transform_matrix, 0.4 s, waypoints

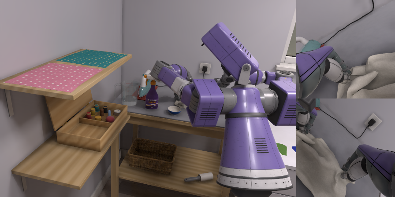R 552 -84 69, 0 0 -100, 100 0 0, 0, tips 14 39 125, 21 51 126, 9 52 126, -12 47 122. L 648 124 15, 0 0 -100, -100 -7 0, 0, tips 14 -39 125, 21 -50 125, 4 -48 125, -13 -46 122. Base. Camera -860 556 676, 91 -12 -40, -11 -99 6
right matrix: 0.000 1.000 0.004 0.552 1.000 0.000 0.000 -0.084 0.000 0.004 -1.000 0.069; gripper: 0.000; thumb: 0.014 0.039 0.125; index: 0.021 0.051 0.126; middle: 0.009 0.052 0.126; ring: -0.012 0.047 0.122
left matrix: 0.074 -0.997 -0.003 0.648 -0.997 -0.074 0.004 0.124 -0.005 0.002 -1.000 0.015; gripper: 0.000; thumb: 0.014 -0.039 0.125; index: 0.021 -0.050 0.125; middle: 0.004 -0.048 0.125; ring: -0.013 -0.046 0.122
base: 0.000 0.000 0.000

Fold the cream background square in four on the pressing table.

right matrix: 0.005 1.000 0.004 0.533 1.000 -0.005 0.003 -0.067 0.003 0.004 -1.000 0.080; thumb: 0.020 0.077 0.104; index: 0.019 0.028 0.115; middle: 0.005 0.039 0.120; ring: -0.012 0.048 0.122
left matrix: 0.074 -0.997 0.003 0.648 -0.997 -0.074 0.005 0.125 -0.005 -0.004 -1.000 0.013; thumb: 0.020 -0.078 0.105; index: 0.018 -0.026 0.113; middle: 0.005 -0.037 0.119
